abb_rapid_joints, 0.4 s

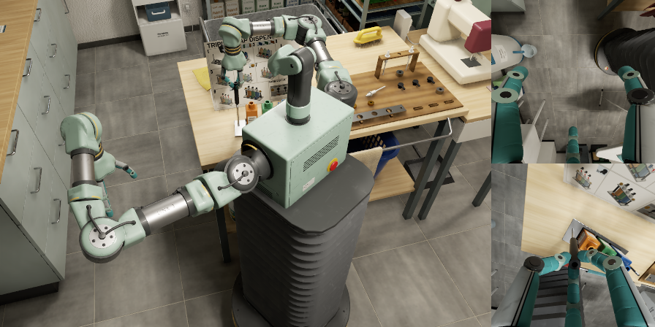R joints 96 38 -86 98 -125 119 -29, 510 -192 231, 0 0 -100, -65 -76 0, 11, tips 0 -12 146, 14 8 146, -10 7 145. L joints 134 85 -106 115 -136 150 -119, 319 466 315, 0 0 -100, 0 -100 0, 142, tips 0 82 147, 71 -41 147, -71 -41 147. Torso joints 434. Base. Camera -521 663 1231, 51 -44 -74, -68 -73 -4
T_ROB_R: MoveAbsJ [96.2,38.2,-86.2,98.4,-124.7,119.1,-29.1], vmax, fine, tool0;
T_ROB_R: g_MoveTo 10.7;
T_ROB_R: Set_thumb [0.0,-12.0,145.6];
T_ROB_R: Set_index [13.8,7.7,145.9];
T_ROB_R: Set_middle [-10.4,6.6,145.5];
T_ROB_L: MoveAbsJ [134.2,85.2,-105.8,115.4,-135.9,150.2,-118.8], vmax, fine, tool0;
T_ROB_L: g_MoveTo 142.1;
T_ROB_L: Set_thumb [0.0,82.0,146.6];
T_ROB_L: Set_index [71.1,-41.0,146.5];
T_ROB_L: Set_middle [-71.1,-41.1,146.5];
Set_torso [433.7];
Set_base [0.0,0.0,0.0];

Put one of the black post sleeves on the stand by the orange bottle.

T_ROB_R: MoveAbsJ [94.6,38.2,-86.3,98.9,-125.4,117.8,-28.1], vmax, fine, tool0;
T_ROB_R: g_MoveTo 0.0;
T_ROB_R: Set_thumb [1.0,2.0,137.6];
T_ROB_R: Set_index [-6.2,-3.3,132.9];
T_ROB_R: Set_middle [6.6,-1.4,135.5];
